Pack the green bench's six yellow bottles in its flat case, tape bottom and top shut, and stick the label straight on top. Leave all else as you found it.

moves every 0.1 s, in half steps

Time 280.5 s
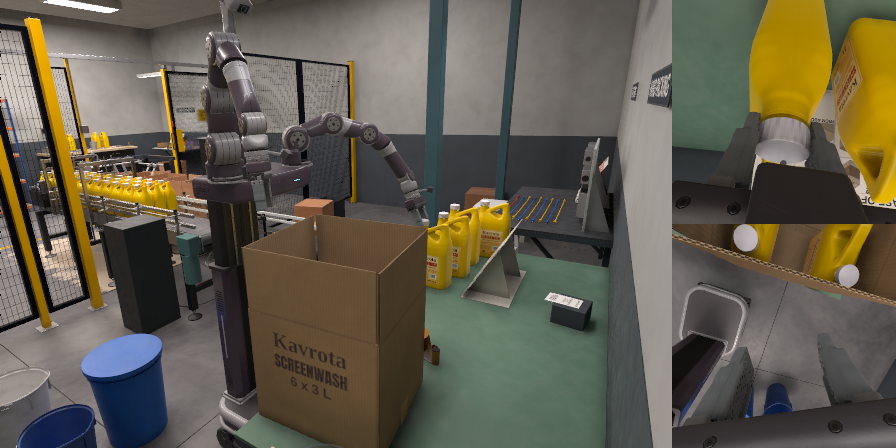C517 R447570522508599488494489401060e418459564 L595636676532591472564501577044e531531681

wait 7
L498498497
hold
hold
L506492491
L515486483
L529478471
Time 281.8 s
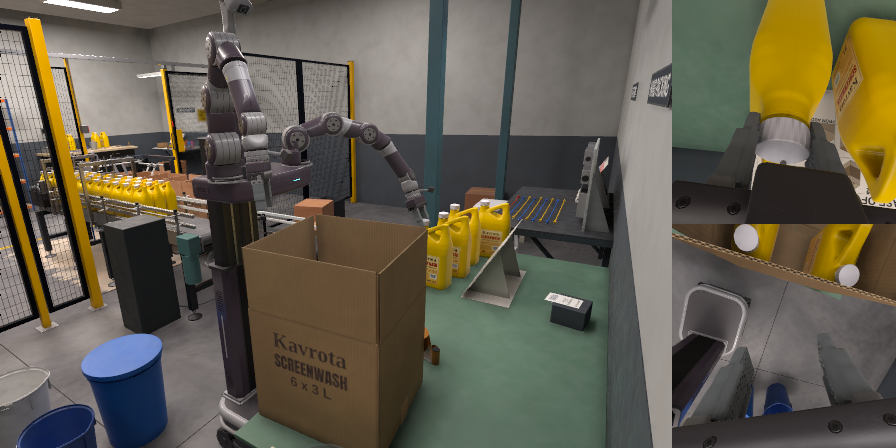C517 R447570522508599488494489401060e418459564 L596635675532591473564501577044e532531680

L539474465
L541474463
L537474466
L528474474
L519470482
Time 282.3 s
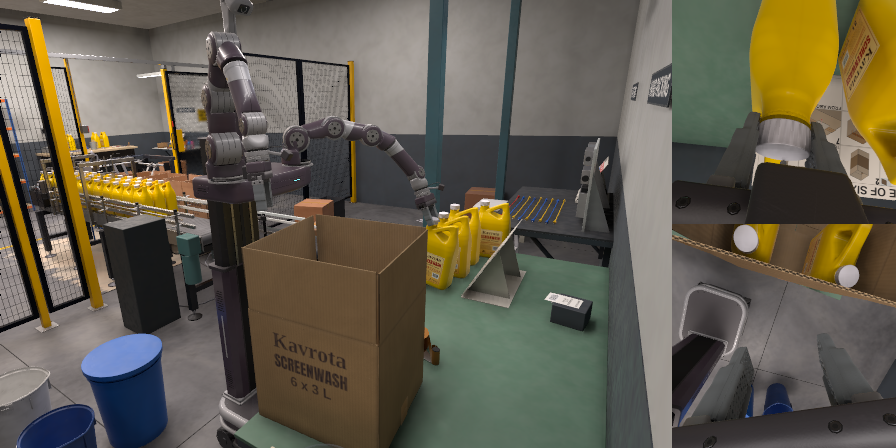C517 R448570522508599488494489401060e418459564 L604632668531591473564501577044e534533675

L511466488
L509456492
L506440494
L503422498
L495396503
